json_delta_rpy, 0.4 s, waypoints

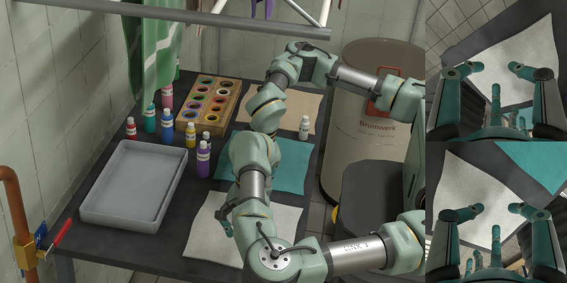R 446 -33 76, 0 0 -100, -100 -1 0, 49, tips 0 -33 147, 28 16 147, -28 16 146. L 446 139 76, 0 0 -100, 100 0 0, 49, tips 0 33 147, 28 -17 146, -28 -16 146. Base. Camera 314 1123 1027, 18 -80 -57, -97 -23 3

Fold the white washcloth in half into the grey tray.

{"right": {"position": {"x": 10.0, "y": -4.1, "z": -49.5}, "rotation": {"roll": 0.0, "pitch": 0.0, "yaw": -0.5}, "thumb": {"thumb_x": 0.0, "thumb_y": -0.3, "thumb_z": 0.1}, "index": {"index_x": 0.0, "index_y": -0.1, "index_z": -0.2}, "middle": {"middle_x": -0.3, "middle_y": 0.1, "middle_z": 0.1}}, "left": {"position": {"x": 11.6, "y": -0.3, "z": -50.0}, "rotation": {"roll": 0.0, "pitch": 0.1, "yaw": -0.5}, "thumb": {"thumb_x": 0.0, "thumb_y": 0.3, "thumb_z": 0.1}, "index": {"index_x": 0.3, "index_y": -0.2, "index_z": 0.1}, "middle": {"middle_x": -0.3, "middle_y": -0.2, "middle_z": 0.1}}, "base": {"forward": -0.1, "left": -0.1, "turn_left": 0.0}}
